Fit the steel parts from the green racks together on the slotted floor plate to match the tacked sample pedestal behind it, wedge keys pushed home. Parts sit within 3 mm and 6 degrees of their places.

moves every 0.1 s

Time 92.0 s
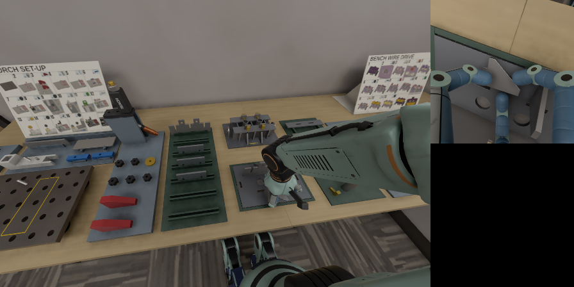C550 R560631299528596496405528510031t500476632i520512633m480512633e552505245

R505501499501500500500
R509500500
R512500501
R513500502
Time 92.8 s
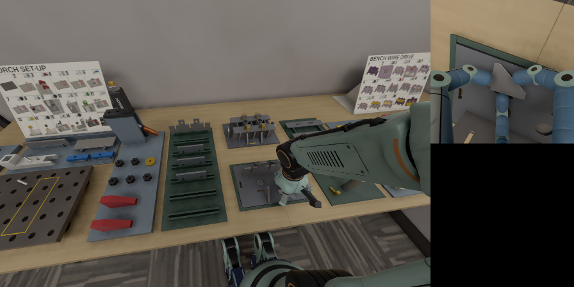C550 R569632300527596497404528511031t500476632i520512633m480512633e551505246

R513500502
R514500503
R514500503500501500500
R513500502
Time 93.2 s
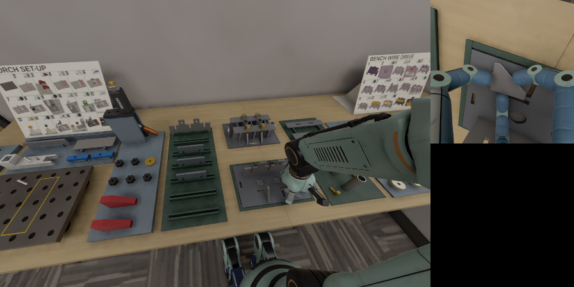C550 R575632301527596496405528512031t500476632i521512633m480512633e551506247

R513500502
R512500502
R511500503500501499500
R507500502
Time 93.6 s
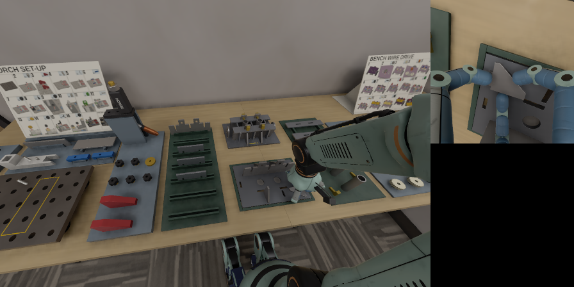C550 R580632303528596496405528513031t500476632i521512633m480512633e551506249

R503500500500500500500
hold
hold
hold
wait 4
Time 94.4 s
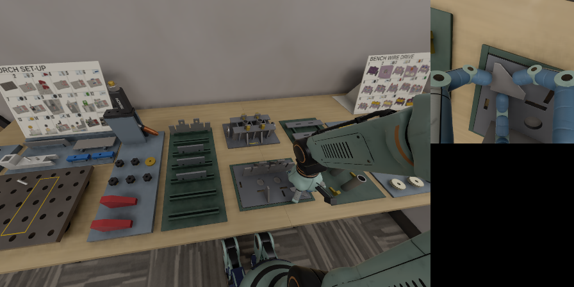C550 R581632302528596496405528513031t500476632i521512633m480512633e551506249

R503501501500501500500
R506501503
R508501503500501500500
R510501502500502500500
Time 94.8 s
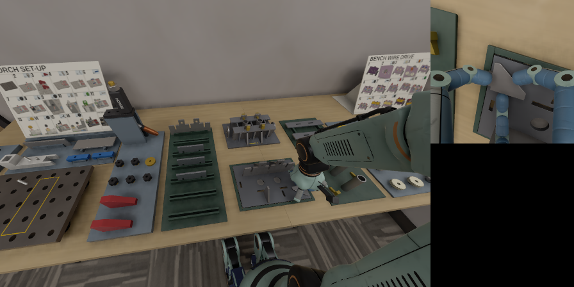C550 R583632303527596495405528514031t500476632i520512632m480512632e551506251

R512501502500502500500
R512501502500502500500
R512501502500502500500
R511501502499502500500
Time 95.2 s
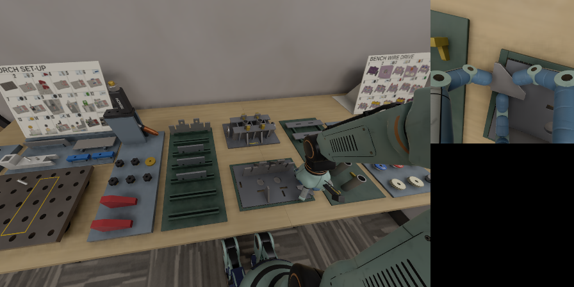C550 R588632304527596494405527517031t500476632i520512632m480512632e552507253

R512501502498502500500
R512502502496502500500
R511502502
R511503502m500500501
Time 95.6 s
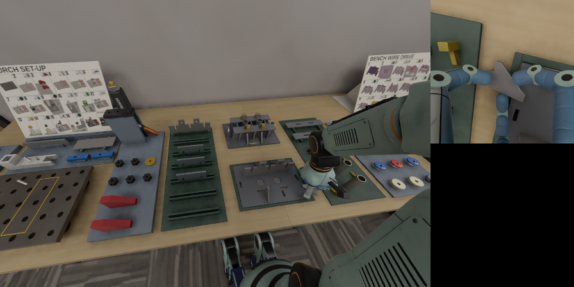C550 R593632305526596490406527518031t500476632i520511632m480512632e553508257

R511503501
R511502501
R508501501
R506501501501500500500
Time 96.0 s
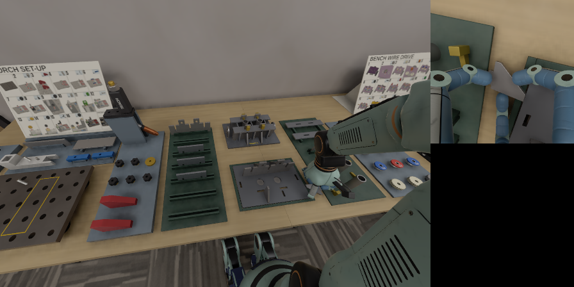C550 R597633305526596490406527519031t500476632i520512632m479512633e554508259

R503501501i500501501m500500499
hold
hold
R499500500t500494500i506504501m495503500
R498500501i507504500
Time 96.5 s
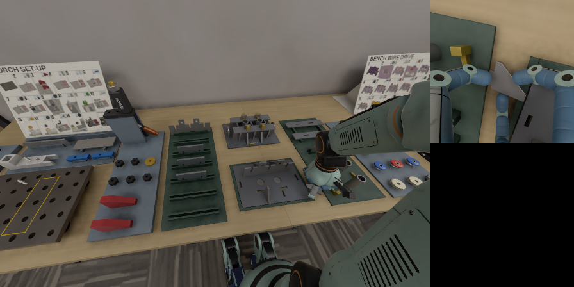C550 R597633306526596491406527519033t500475632i521512633m479512633e554508259

R498498501i507505500m495503500
R498497500t500498500i506505500
R498493499
R499491499i501500500
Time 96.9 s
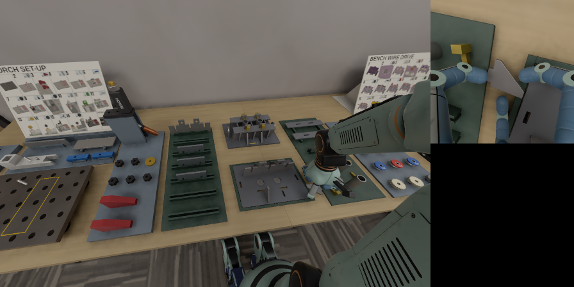C550 R596631306526596491406527519046t500470632i528517633m474515633e554508258

R500489500i498498500
R500488500500501500500
R500491500500504500500
R500494501500507501500
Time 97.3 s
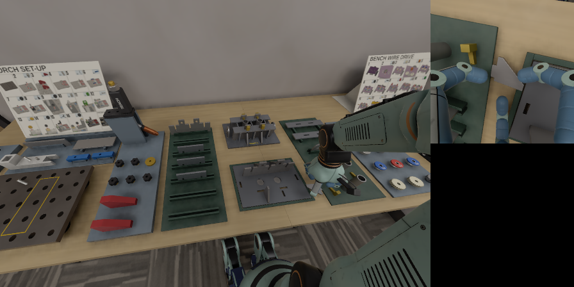C550 R596627306526596490406527521044t500470632i527515633m474515633e553507255

R500497501501511502500
R500499500501515502500
R499500500501517502500
R499500501501518502500
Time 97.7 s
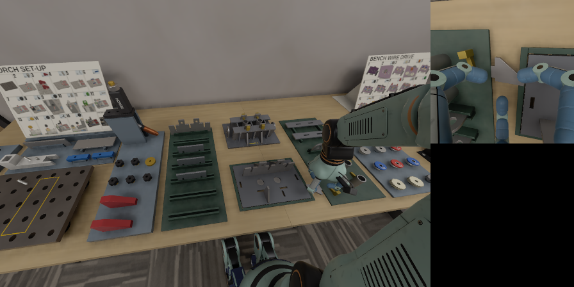C550 R596626306521597487412524541044t500470632i526515632m474515633e553507256

R500500501502518502500
R500500500502518503500
R500499500502518503500
R500499501502517502500
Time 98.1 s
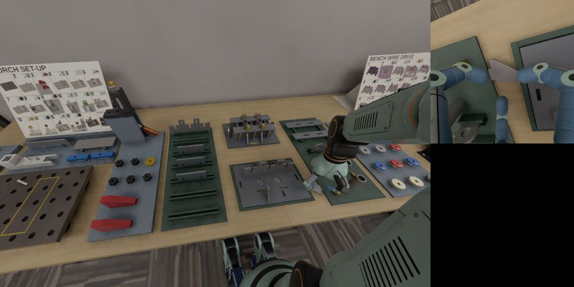C550 R595626306513598485426520564044t500470632i526515632m474515633e555508258

R500500500502517501500
R499500500502517501500
R499500500503518502500
R500500500503518502500
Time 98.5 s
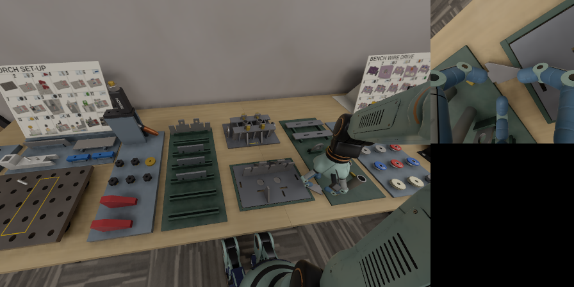C550 R595625306507599486445516582044t500470632i526515632m474515633e555508258

R500499500502517501500
R499499500502517501500
R499500500503518501500
R500500500503517501500
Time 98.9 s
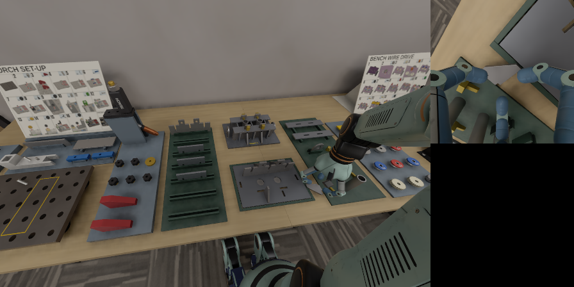C550 R595625306502599488469512594044t500470632i526515632m474515633e555508258

R500499500503517501500
R499499500503518500500
R499500500503518500500
R499500500503517500500
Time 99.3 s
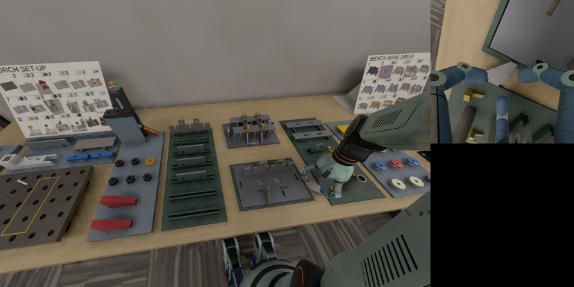C550 R594625306499600492495507600044t500470632i526515632m474515633e555508257

R499500500503517500500
R499499499503517499500
R499499500503518499500
R499500500502518499500
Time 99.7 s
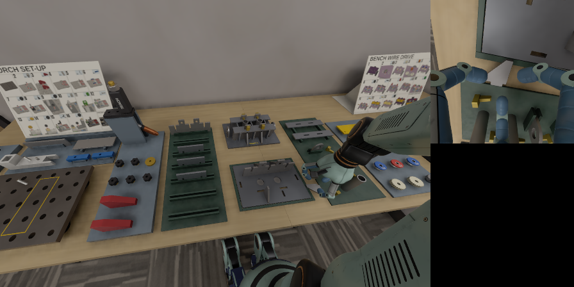C550 R594625307498600498522503598044t500470632i526515632m474515633e554507255

R499500500502518499500
R499500500503517499500
R499499500503517499500
R499499500502518499500
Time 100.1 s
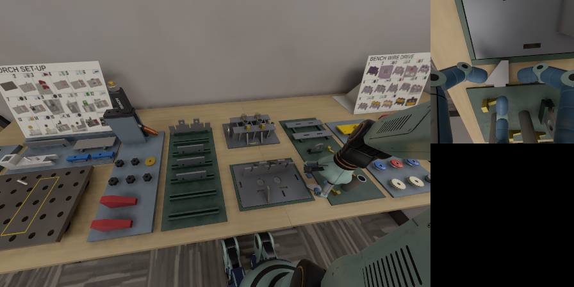C550 R593625307499600501547499588044t500470632i526515632m474515633e552507253

R499500500502517498500
R499500500502517498500
R498499500502518498500
R499499500502518498500
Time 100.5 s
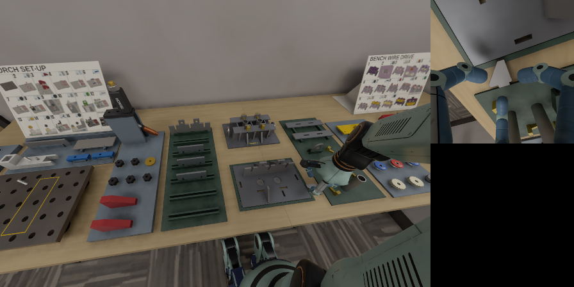C550 R593625307503600504569495572044t500470632i526515632m474515633e551506251

R499500500502517498500
R498500500502517498500
R498500501502518497500
R499499500501517497500
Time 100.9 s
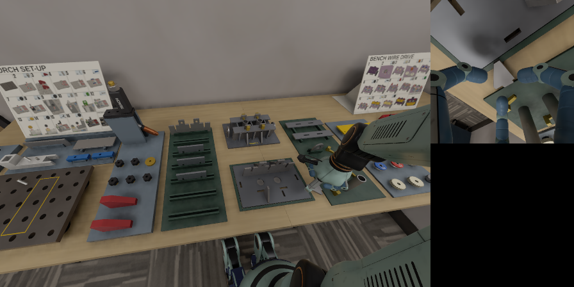C550 R593625307508600505586491551044t500470632i526515632m474515633e550506249

R499499500501518498500
R499500501501518498500
R499500501501517497500
R499500500501515497500
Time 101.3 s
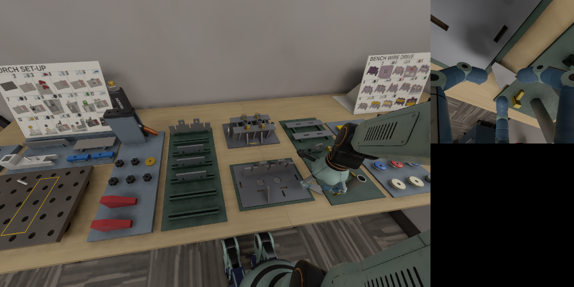C550 R592624307513599504596487526044t500470632i526515632m474515633e550506248

R499500500500512498500
R499500500500508499500
R500500500500504499500
hold
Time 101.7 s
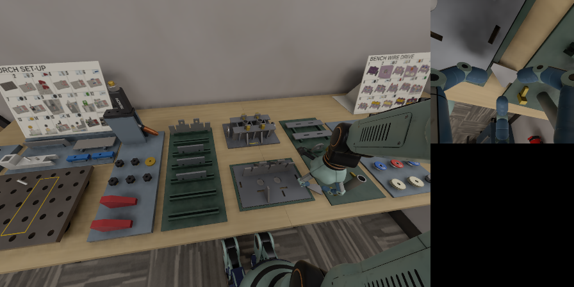C550 R592624307516599502598484513044t500470632i526515632m474515633e550506248

hold
hold
R500505501
R499510501
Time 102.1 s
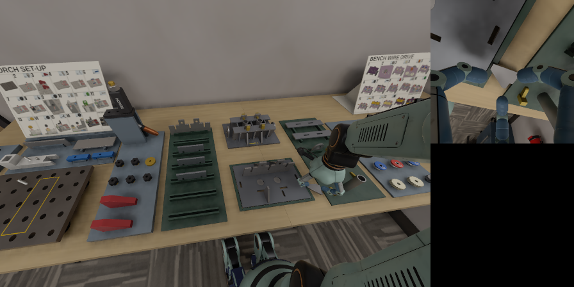C550 R592626307516599502598484514044t500470632i526515632m474515633e550506249

R499512501
R499511500
R500510500
R500509501
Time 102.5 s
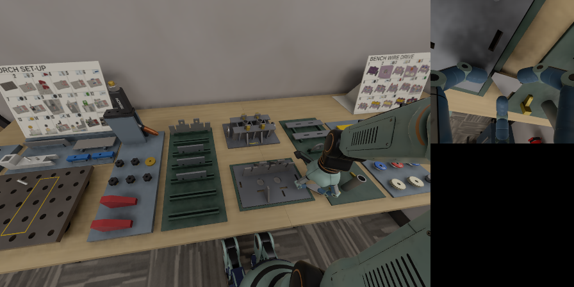C550 R592630307516599502598484514044t500470632i526515632m474515633e552506252

R503506501
R506502501
R507500501
R505500500
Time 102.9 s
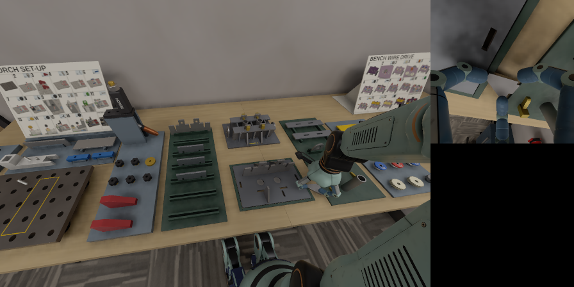C550 R594631307516599502598484514044t500470632i526515632m474515633e553507255

R504501500
R504501501
R503501501500500500500
hold
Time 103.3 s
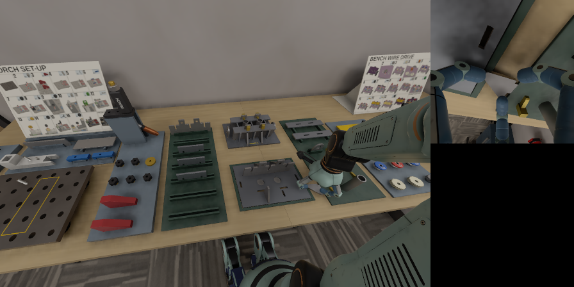C550 R595631308515599502598485513046t500468633i526515632m474515633e553507255

Rt500503500
Rt500504500
R502501500
Rt500505500
R502500500
R503499501t500506499
R503498501
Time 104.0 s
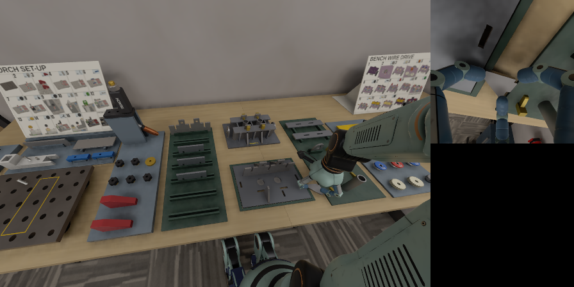C550 R595631308515599502598485513046t500467634i526515632m474515633e553507255

R503496500t500507498
R503494500t500508497
R504494501t500509497
R505494501t500509496
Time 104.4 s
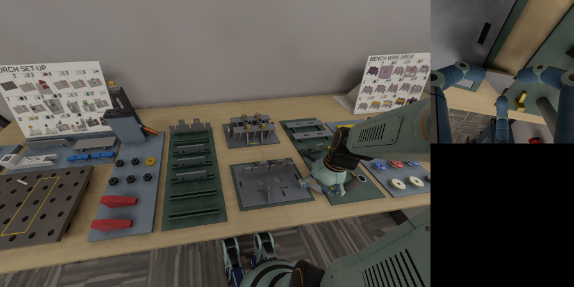C550 R596628308515599502598485513046t500467634i526515632m474515633e553507253

R505494501
R506495501t500510496
R506495501t500509496
R507495501t500509497
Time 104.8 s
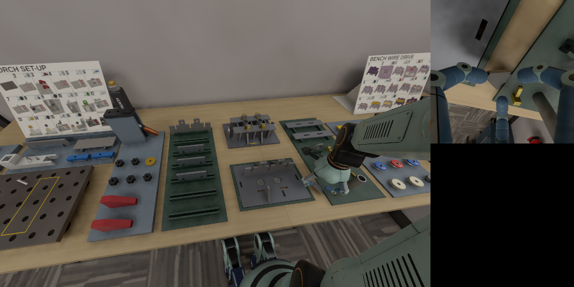C550 R597625308515599502598485513043t500472631i526515632m474515633e552506252

R507497501
R507498501t500505500
R505499501t500503501
Rt500501503
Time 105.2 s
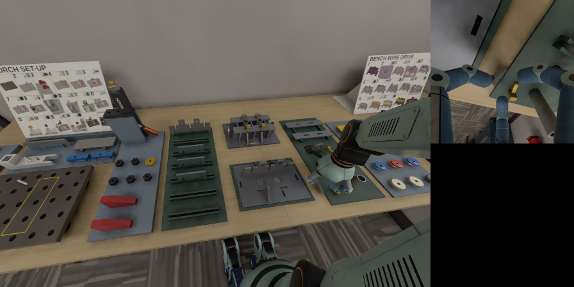C550 R598623308515599502598485513040t500476628i526515632m474515633e551506251

Rt500499504
R502503500t500497505
Rt500496505
Rt500496505
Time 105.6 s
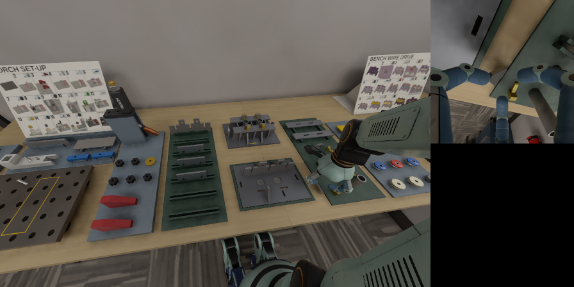C550 R598623308515599502598485513043t500472632i526515632m474515633e551506251

Rt500497504
Rt500499503
hold
hold
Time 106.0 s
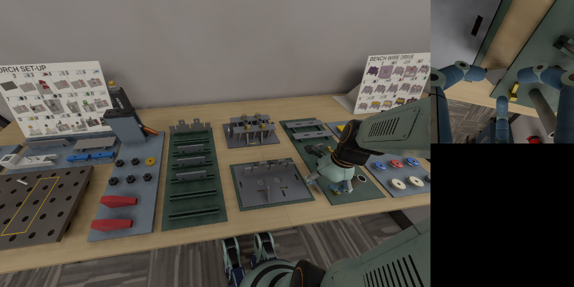C550 R598623308515599502598485513046t500467635i526515632m474515633e552506251

Rt500504499
hold
Rt500505498
Rt500505498
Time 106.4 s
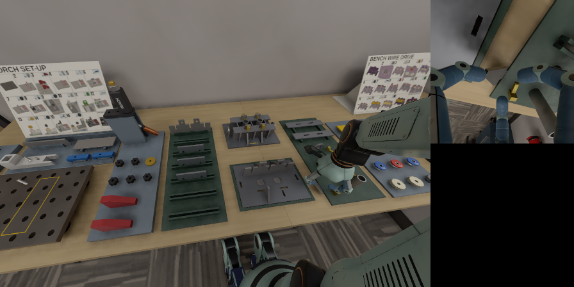C550 R598623308515599502598485513046t500468634i526515632m474515633e552506251

Rt500505499
Rt500505499
hold
R503501500
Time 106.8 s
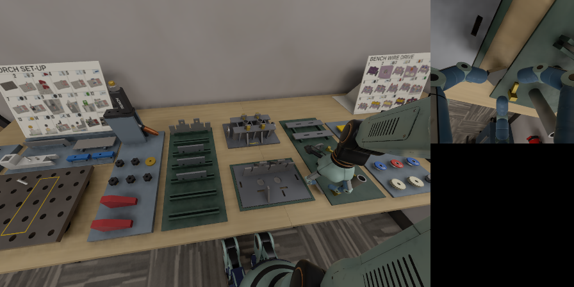C550 R598623308515599502598485513044t500470632i526515632m474515633e552506251

R504500500
R505499501
R506498501
R507498500t500502501
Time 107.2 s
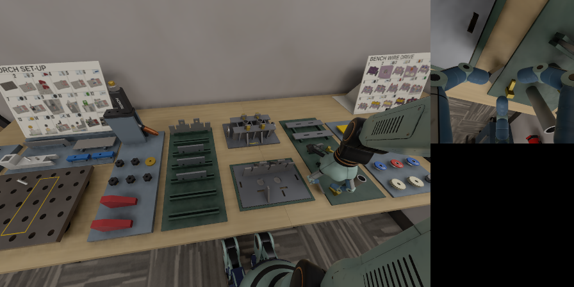C550 R600622308515599502598485514043t500472631i526515632m474515633e551506251

R507498501
R507499501t500500502
R508499501t500499502
R508499500t500498502
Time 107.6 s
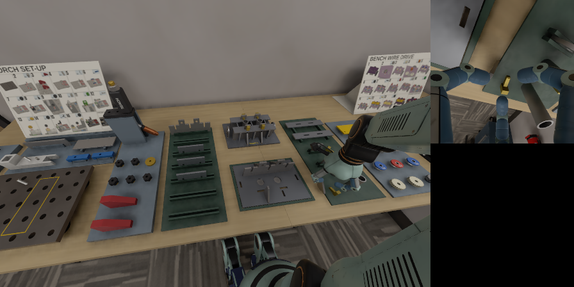C550 R603620309515599502598485513042t500474631i526515632m474515633e552506252

R507499500t500497503
R507499501
R507499501t500496503
R507500500t500496502
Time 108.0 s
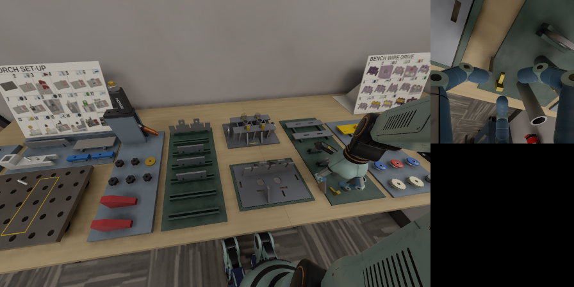C550 R605619309515599502598485513043t500472633i526515632m474515633e552507253

R505501500
R503501500t500497501
R502502500t500497501
hold
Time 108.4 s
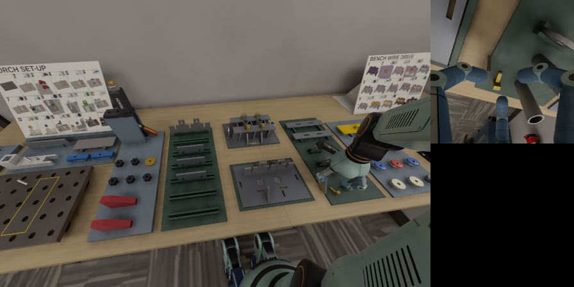C550 R607619309515599502598485513044t500470633i526515632m474515633e553507253

hold
hold
R502501500
R503501500
hold
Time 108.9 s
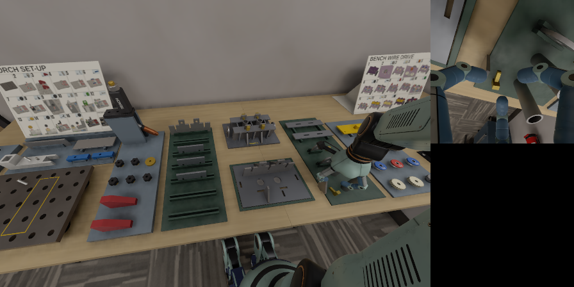C550 R607619309515599502598485513045t500469633i526515632m474515633e553507254

Rt500499502
hold
hold
R500500500
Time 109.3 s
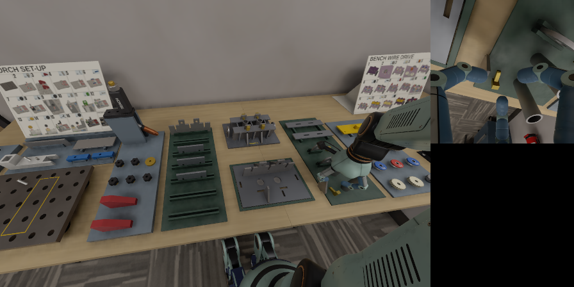C550 R607619309515599502598485513044t500470633i526515632m474515633e553507254

hold
R500499500
R500498500
R500496500
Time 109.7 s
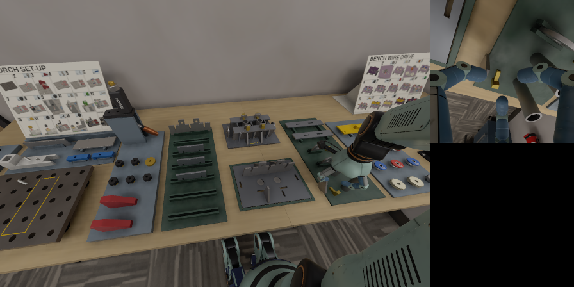C550 R607619309515599502598484513045t500469634i526515632m474515633e553507253

R500494500t500501499
R500491499t500501498
R499489499500500501500t500501498
R495490497499500505500
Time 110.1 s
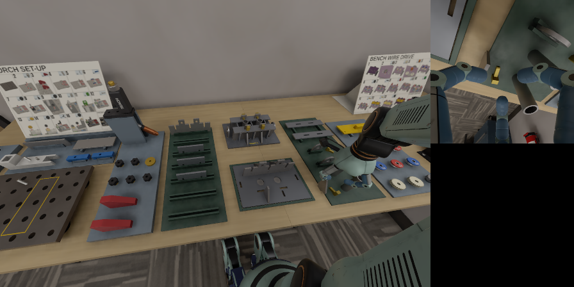C550 R607615309515599502598485513045t500470633i526515632m474515633e551506251

R490491494499500509500
R489492493499500510500
R490493494499500509500
R494496497499500506500
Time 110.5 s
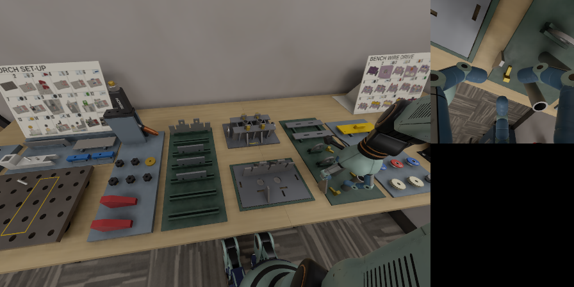C550 R603611307502600501599498514044t500470633i526515632m474515633e550506250

hold
R500500500
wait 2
Rt500494506i505503506m495503506
Rt500479514i519511514m481511514
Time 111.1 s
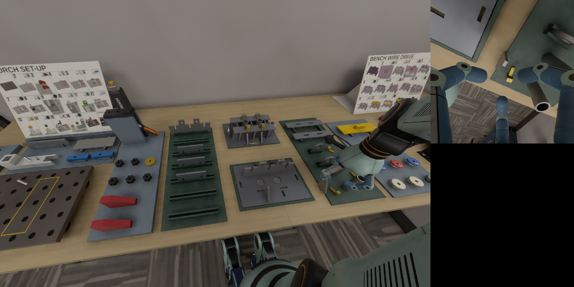C550 R602611306500600500599500514047t500469634i527516634m473516634e550506250

Rt500466515i530518515m470517515
Rt500459508i535520508m465520508
Rt500468501i524514502m476514502
Ri516509498m483510498
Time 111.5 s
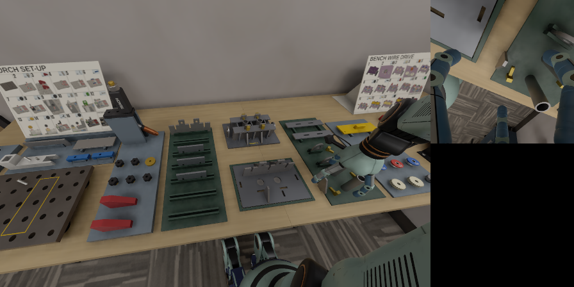C550 R602611306500600500599500514131t500425648i563536648m437536648e550506250

hold
Rt500498499
hold
Rt500505500i495497500m505497500
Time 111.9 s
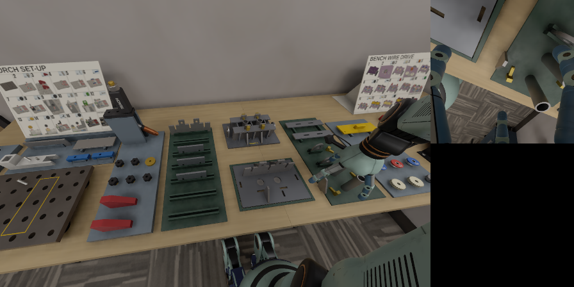C550 R602611306500600500599500514142t500418647i570540647m429541647e550506250

R500501500t500514500i490494500m510494500
Rt500512500i490494500m510494500
R500502500t500509499i491495499m509495499
R500502500t500505500i491495500m509495500
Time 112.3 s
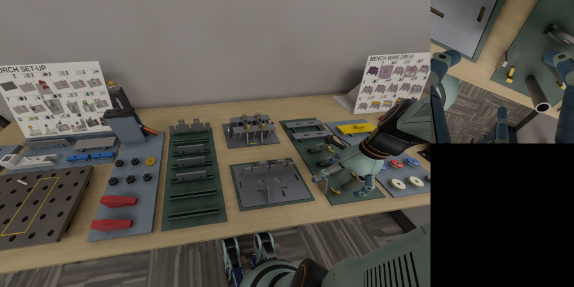C550 R602611306500600500599500514121t500432647i559534647m440534647e551506251

R500502500t500505500i490494500m510495500
R500502500t500505500i490494500m510494500
R500502500t500507500i490494500m510494500
Rt500507500i490494500m510494500
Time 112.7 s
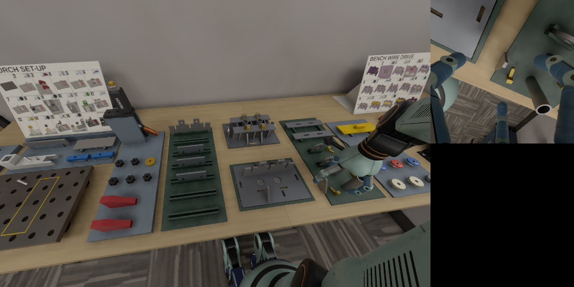C550 R602612306500600500599500514098t500438647i547527647m452528647e551506251

R500502500t500508500i490494500m510494500
Rt500508500i490494500m510494500
R500502500t500509500i489494500m510494500
Rt500509500i489494500m511494500
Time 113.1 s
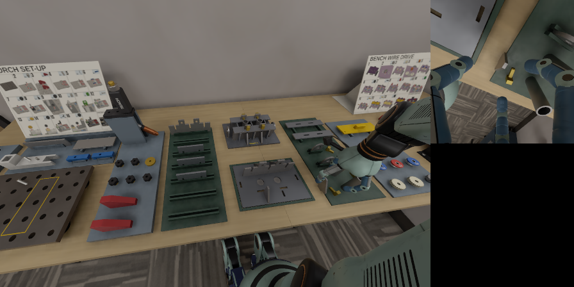C550 R602613306500600500599500514074t500448647i536520647m463521647e551506251

R500502500t500511500i489494500m511494500
Rt500512500i489494500m511494500
R500502500t500512500i491495500m510494500
Rt500512500i495497500m505497500
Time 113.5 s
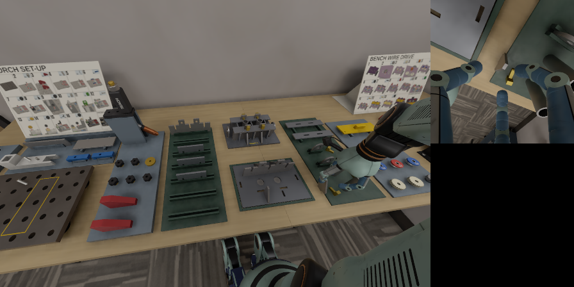C550 R602614306500600500599500514046t500462647i523513647m476514647e552506252

R500502500t500513500i497498500m504497500
Rt500504499i498499499m502499499
R501502500t500507497i488493495m512493495
Rt500504500i499500500m501500500
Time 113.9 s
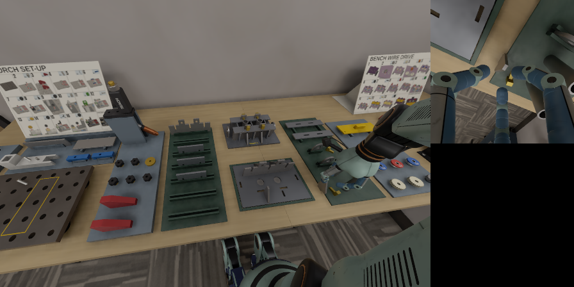C550 R602615306500600500599500514031t500473646i518511646m481511646e552506252

R500502500t500508498i492496497m508496497
Rt500514495i485492492m515492492
R500502500t500500501i504502501m496502501
hold
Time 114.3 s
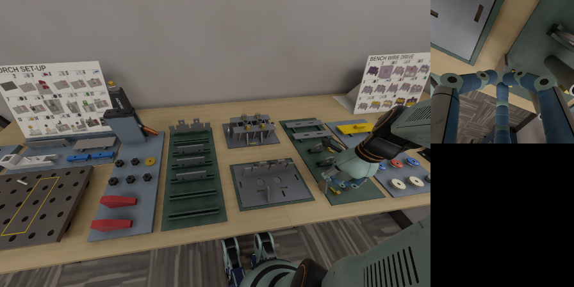C550 R602615306500600500599500514007t500484643i507505641m492505641e552506252

R500502500
hold
R500502500m498501501
hold
